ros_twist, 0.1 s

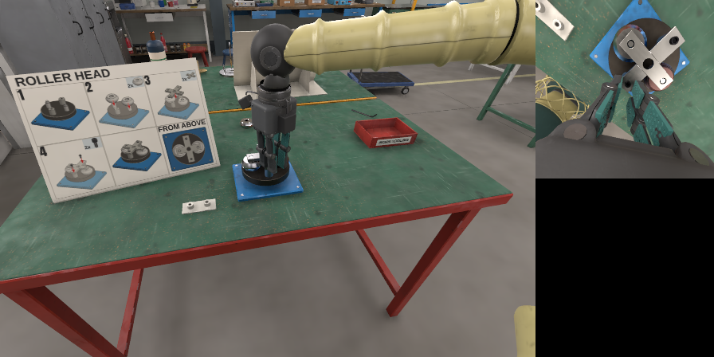R 608 -93 924, 0 0 -100, 53 -85 0, 19. Camera 135 -13 1263, 76 -11 -64, -14 -99 0

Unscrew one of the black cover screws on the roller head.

twist: {linear: {x: -0.007, y: 0.031, z: 0.002}, angular: {x: 0.00, y: 0.00, z: -1.92}}
gripper: {position: 0.019}
